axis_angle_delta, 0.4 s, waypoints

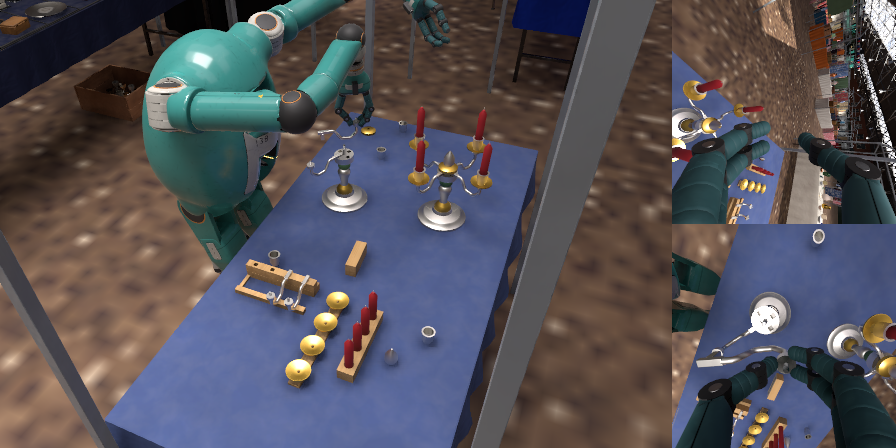R 369 96 1059, 5 2 -100, 87 49 6, 11, tips 0 -15 145, 12 12 146, -12 14 146. L 557 233 1278, 75 -52 -42, 20 -43 88, 30, tips 0 24 145, 12 -23 147, -12 -23 146. Base. Camera 872 -1184 1883, -31 69 -66, 92 39 -2

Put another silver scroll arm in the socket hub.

right position: 1.0 7.5 -0.8; rotation: 0.01 -0.04 1.00 16.8; gripper: 0.0; thumb: 0.0 2.2 -1.1; index: 0.0 -1.5 -0.6; middle: 0.0 -1.8 -0.8
left position: 0.0 0.0 0.0; rotation: -0.71 -0.32 -0.62 0.1; gripper: 3.0; thumb: 0.0 0.0 0.0; index: 0.0 0.0 -0.1; middle: 0.0 0.0 0.0
base: 0.0 0.0 0.0
